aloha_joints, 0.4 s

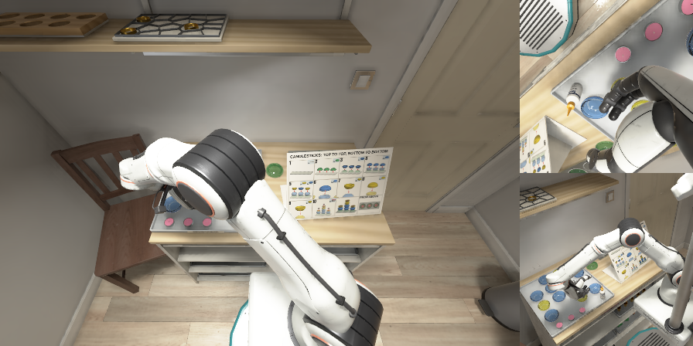R joints -56 39 90 -59 90 -56, 449 298 173, 27 -92 -28, 6 31 -95, 65, tips 22 23 176, 34 111 178, 9 108 178, -14 57 93, -30 55 84. Torso joints 586. Base. Head 0 50. Camera 18 159 828, 64 0 -77, 0 -100 0
[-0.984, 0.677, 1.573, -1.027, 1.564, -0.979, 0.47, 0.022, 0.023, 0.176, 0.034, 0.111, 0.178, 0.009, 0.108, 0.178, -0.014, 0.057, 0.093, -0.030, 0.055, 0.084, 0.586, 0.000, 0.000, 0.000, -0.001, 0.881]

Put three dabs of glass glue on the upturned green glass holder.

[-1.036, 0.665, 1.632, -0.997, 1.552, -1.199, 0.47, 0.022, 0.024, 0.176, 0.034, 0.110, 0.178, 0.009, 0.109, 0.178, -0.014, 0.057, 0.094, -0.030, 0.055, 0.085, 0.586, 0.000, 0.000, 0.000, -0.002, 0.881]
